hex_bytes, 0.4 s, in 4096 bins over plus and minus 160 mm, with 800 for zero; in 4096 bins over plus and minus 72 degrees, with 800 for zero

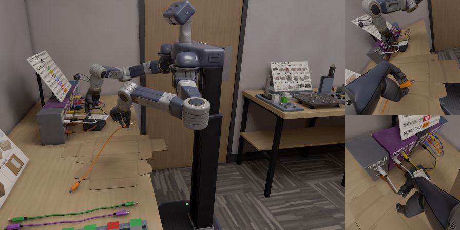R -455 487 1345, 0 92 -39, -50 34 80, 24, tips 14 27 125, 24 66 125, 7 66 125, -10 40 66, -21 39 60. L -209 464 1112, 11 98 17, 66 6 -75, 10, tips 15 -32 124, 23 -57 125, 6 -58 125, -10 -43 56, -22 -42 51. Base. Camera 667, 1 35 94, 100 -2 0

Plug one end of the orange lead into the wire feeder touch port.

8008057FF800800800BEB8008008008008008008008008008008008008008008008F366F7408148147B4FEF800800800800800800800800800800800800800800800800800800
